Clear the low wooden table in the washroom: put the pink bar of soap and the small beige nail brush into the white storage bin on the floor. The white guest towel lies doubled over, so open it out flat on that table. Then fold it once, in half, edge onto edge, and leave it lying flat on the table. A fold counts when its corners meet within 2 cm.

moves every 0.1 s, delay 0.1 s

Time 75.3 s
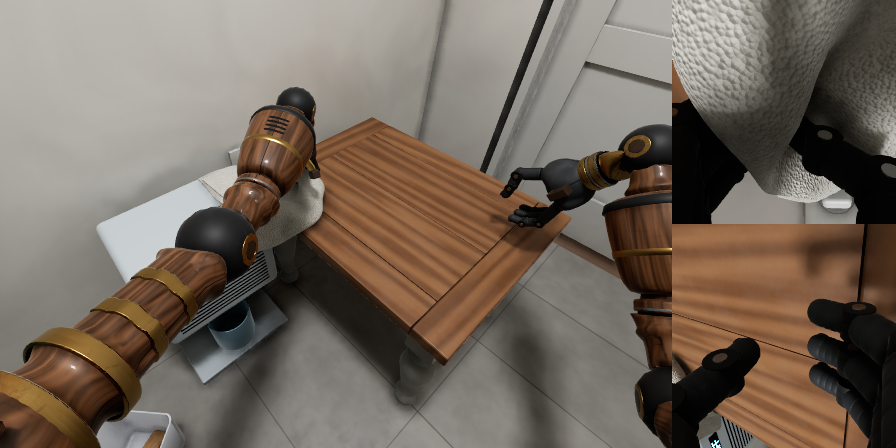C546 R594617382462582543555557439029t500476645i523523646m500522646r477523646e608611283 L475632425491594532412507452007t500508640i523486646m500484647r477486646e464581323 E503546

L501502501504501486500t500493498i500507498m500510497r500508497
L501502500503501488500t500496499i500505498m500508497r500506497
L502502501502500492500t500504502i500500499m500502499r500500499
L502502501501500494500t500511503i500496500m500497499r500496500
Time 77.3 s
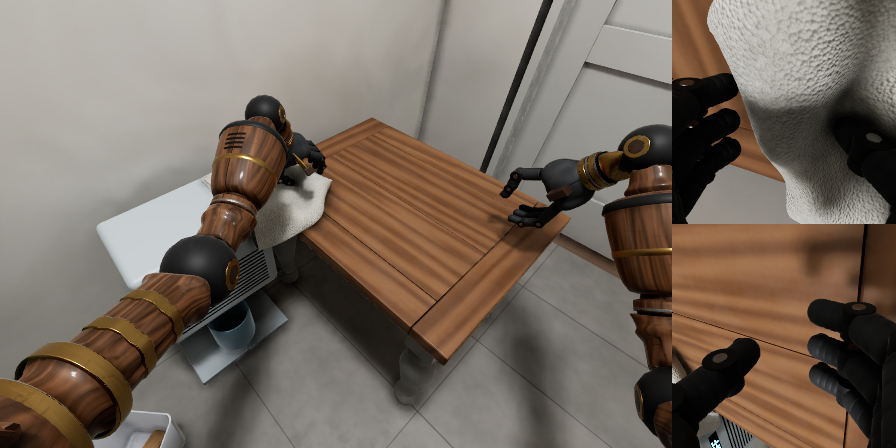C546 R594617382462582543555558439029t500476645i523523646m500522646r477523646e608612283 L481631428523589540420540456059t500541644i523464647m500464646r477464647e456592320 E503546

L502504501t500515500i500495500m500495500r500495500
L501504501t500515500i500495500m500495500r500495500
R500500501 L501505500
L500505500
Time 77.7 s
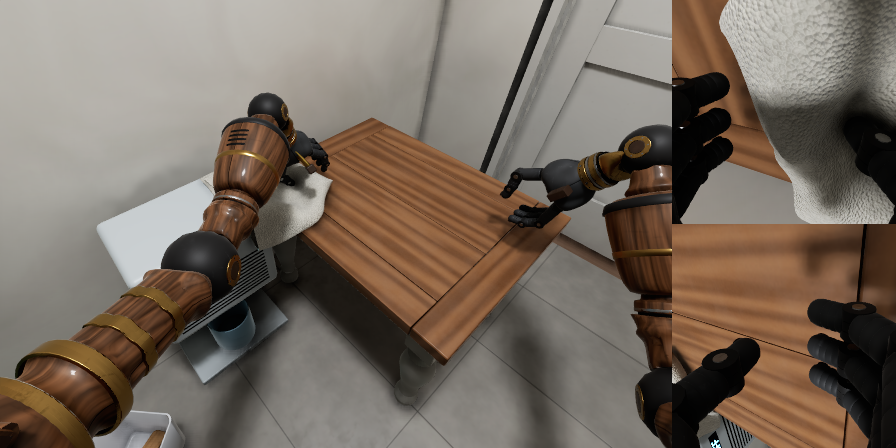C546 R594617382462582543555558439029t500476645i523523646m500522646r477523646e608612283 L482631428523589540420540456072t500548645i523459647m500459646r477459647e457590321 E503546

Lt500510499
Lt500508499
Lt500507500
Lt500506500
L500506500t500505500
L507505503502499498500
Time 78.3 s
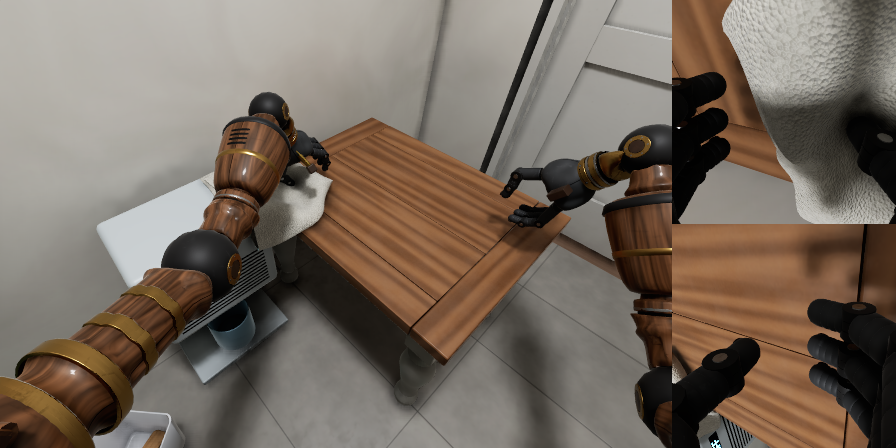C546 R594617382462582543555558439029t500476645i523523646m500522646r477523646e608611284 L482630429522589540420540456074t500549645i523457647m500457646r477458647e457590321 E503546

L516504506504499497500t500504500
L523504509505499497500t500500501
L526505510506499497500t500496501
L526505510506500496500t500494501
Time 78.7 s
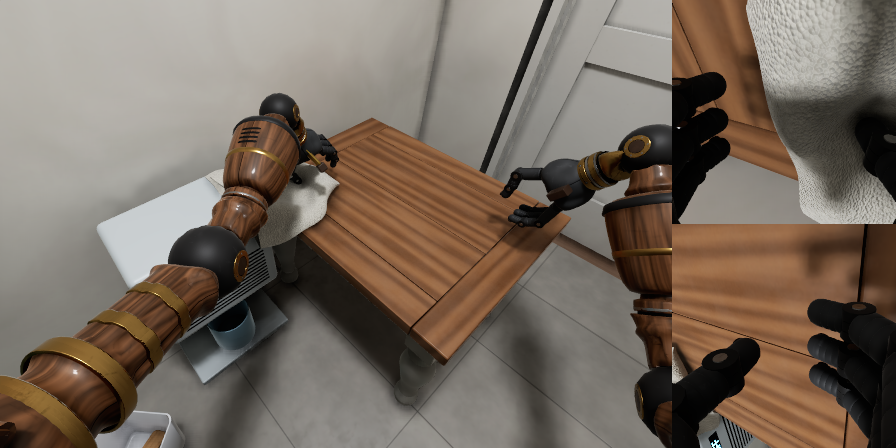C546 R595617382462582543555558439029t500476645i523523646m500522646r477523646e608611284 L488630431523587544421543457079t500554644i523457647m500457646r477458647e460588321 E503546

L526504509507500496500t500492501
L526504509508499495500t500492501
L527504509509499495500t500492500
L528503509510499494500t500493500
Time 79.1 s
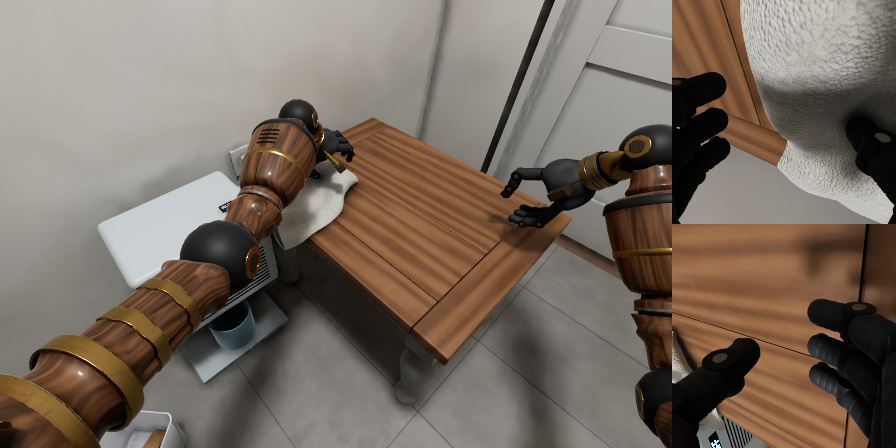C546 R595617382462582543555558439029t500476645i523523646m500522646r477523646e608611283 L499629436526580554424551461072t500548645i523457647m500457646r477458647e464586321 E503546

L527502508510499494500
L524501507509499495500
L519501506508499496500
L512501504
